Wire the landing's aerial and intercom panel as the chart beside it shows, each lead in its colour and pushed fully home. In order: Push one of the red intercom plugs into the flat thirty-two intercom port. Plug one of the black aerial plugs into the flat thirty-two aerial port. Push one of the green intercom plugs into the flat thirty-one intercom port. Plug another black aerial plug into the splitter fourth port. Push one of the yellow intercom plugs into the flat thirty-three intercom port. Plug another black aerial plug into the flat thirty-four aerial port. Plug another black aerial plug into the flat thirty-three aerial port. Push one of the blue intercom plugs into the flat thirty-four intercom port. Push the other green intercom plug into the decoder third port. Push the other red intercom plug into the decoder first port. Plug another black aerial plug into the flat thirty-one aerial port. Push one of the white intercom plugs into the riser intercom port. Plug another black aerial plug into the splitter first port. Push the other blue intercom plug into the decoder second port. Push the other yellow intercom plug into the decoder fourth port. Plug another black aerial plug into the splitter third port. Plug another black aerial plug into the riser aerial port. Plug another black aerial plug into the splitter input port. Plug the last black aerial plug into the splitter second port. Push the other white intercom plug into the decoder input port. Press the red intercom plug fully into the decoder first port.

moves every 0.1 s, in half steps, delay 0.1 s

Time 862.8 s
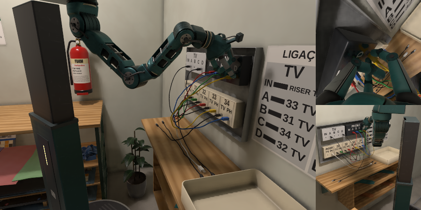C517 R571523428562578510425563480024t500530607i513508653m486508654e477530444

hold
Ri506504500m494504500
Ri510506500m489506500
Ri509505498m490506499
Ri505503500m491505500
Ri499500500
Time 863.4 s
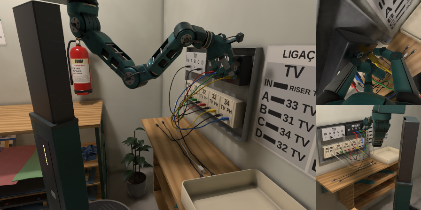C517 R572524427562578510425563480035t500530606i521512652m480512652e477530444

Ri497498501m495503503
Rm500500503
R501500504m507496502
Rm509495501
Rm511493499
